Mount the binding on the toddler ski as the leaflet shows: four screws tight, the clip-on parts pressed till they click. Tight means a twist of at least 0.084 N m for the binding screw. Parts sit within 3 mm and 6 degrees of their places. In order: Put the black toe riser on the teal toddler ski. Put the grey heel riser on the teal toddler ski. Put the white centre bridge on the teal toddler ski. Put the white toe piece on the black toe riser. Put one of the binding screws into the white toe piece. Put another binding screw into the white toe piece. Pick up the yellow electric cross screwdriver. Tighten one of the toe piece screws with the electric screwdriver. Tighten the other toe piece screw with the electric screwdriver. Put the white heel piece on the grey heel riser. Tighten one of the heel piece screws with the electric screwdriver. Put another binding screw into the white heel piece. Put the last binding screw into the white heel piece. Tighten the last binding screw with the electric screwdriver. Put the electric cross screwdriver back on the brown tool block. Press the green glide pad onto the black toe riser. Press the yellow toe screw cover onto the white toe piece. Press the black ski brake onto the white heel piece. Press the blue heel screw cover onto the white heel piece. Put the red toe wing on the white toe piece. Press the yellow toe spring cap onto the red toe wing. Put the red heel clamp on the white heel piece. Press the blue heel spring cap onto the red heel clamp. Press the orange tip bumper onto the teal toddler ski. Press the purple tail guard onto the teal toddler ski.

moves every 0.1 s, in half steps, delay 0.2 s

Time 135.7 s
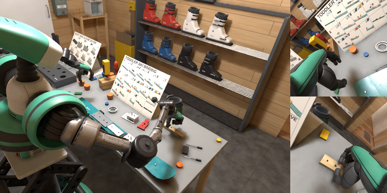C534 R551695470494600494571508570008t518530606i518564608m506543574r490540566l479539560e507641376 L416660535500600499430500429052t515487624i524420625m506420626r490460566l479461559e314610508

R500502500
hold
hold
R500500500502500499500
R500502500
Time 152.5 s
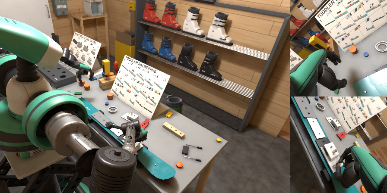C534 R501682420501600494525506597004t517535606i518563607m506544569r490541562l479540556e490598322 L416660535500600499430500429052t515487624i524420625m506420626r490460566l479461559e314610508

R502498499m500500502r500500502l500500502
hold
Rm500501502r500499501
Rr500499501l500499501
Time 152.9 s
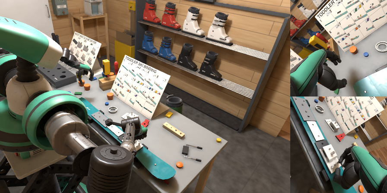C534 R500679420501600494525506597006t517532607i518563608m506543573r490541564l478540558e489597322 L416660535500600499430500429052t515487624i524420625m506420626r490460566l479461559e314610508

Lt500502501i500496501m500498500r500500501
Lt500510501i499487501m499492500r500502511l501502505
Rl501500500 Lt500519500i498483501m499483501r498488540l501500525
Lt500521498i497480498m498478500r497454553l497477545
Lt500516497m498482499r497439541l490444539
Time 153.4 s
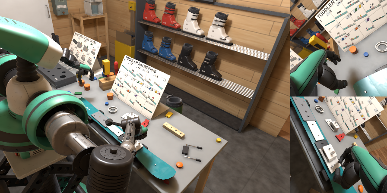C534 R501679420501600494525506597007t517532607i518563608m506544574r490540566l478539560e489597322 L416660535500600499430500429065t515493625i523411627m506415626r490462574l480462563e314610508

Lt500508498i499493498r500452515l491438516
Lr500475500l497463499
Lt500501500r500488498l501486495
Ll501494497
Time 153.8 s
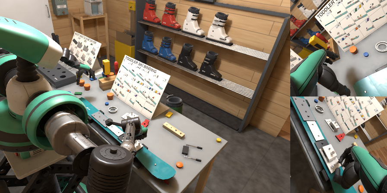C534 R500679420501600494525506597007t517532607i518563608m506544574r490540566l479539559e489597322 L416660535500600499430500429096t515512623i521395624m504394625r488402624l471405607e314610508

Ll500495497
hold
R500492500 L500492500
R504474500 L500472500
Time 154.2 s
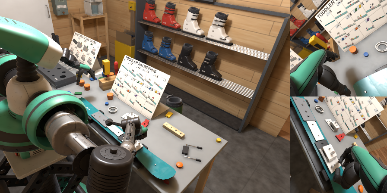C534 R500679420501600494525506597007t517532607i518563608m506544574r490540566l479539559e489597322 L416660535500600499430500429096t515512623i521394624m504393625r487394622l472397603e314610508

R519460504500506500500 L503446505500496500500t500499500i500501500m500501500r500501500l500498499
R549454514500514500500 L507420515500488500500
R578456522500524500500 L513418527500478500500t500498501i500502501m500503500r500502500l500499500
R593464526500530500500 L520442539500470500500
